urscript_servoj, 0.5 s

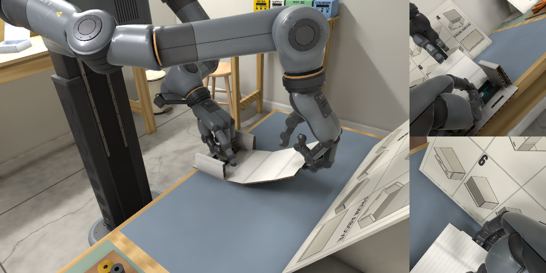R joints 68 7 -40 44 42 -85 35, 684 -13 88, -44 -3 -90, 90 6 -44, 39, tips 17 19 123, 26 75 125, 6 75 125, -13 40 67. L joints 19 31 -66 112 -18 -69 72, 483 -9 -4, 23 -5 -97, -96 16 -24, 0, tips 35 -77 95, 30 -110 120, 6 -40 64, -13 -37 60. Torso joints 690. Base. Camera 884 -459 418, -60 61 -52, 74 66 -8
servoj([1.1885, 0.1221, -0.7034, 0.7664, 0.7406, -1.4903, 0.6055]) # right
rq_move(151) # right
set_thumb([0.017, 0.019, 0.123]) # right
set_index([0.026, 0.075, 0.125]) # right
set_middle([0.006, 0.075, 0.125]) # right
set_ring([-0.013, 0.040, 0.067]) # right
servoj([0.3373, 0.5356, -1.1484, 1.9496, -0.3077, -1.1992, 1.2561]) # left
rq_move(255) # left
set_thumb([0.035, -0.077, 0.095]) # left
set_index([0.030, -0.110, 0.120]) # left
set_middle([0.006, -0.040, 0.064]) # left
set_ring([-0.013, -0.037, 0.060]) # left
set_torso([0.690])
set_base([0.000, 0.000, 0.0000])

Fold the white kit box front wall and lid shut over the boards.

servoj([1.0076, 0.2147, -0.6931, 1.1689, 0.6230, -1.5901, 0.7329]) # right
rq_move(169) # right
set_thumb([0.017, 0.024, 0.123]) # right
set_index([0.026, 0.069, 0.124]) # right
set_middle([0.006, 0.071, 0.124]) # right
set_ring([-0.013, 0.040, 0.066]) # right
servoj([0.3433, 0.5302, -1.1475, 1.9400, -0.2760, -1.2118, 1.2420]) # left
set_index([0.029, -0.101, 0.123]) # left
set_middle([0.006, -0.040, 0.065]) # left
set_base([0.000, 0.000, -0.0003])
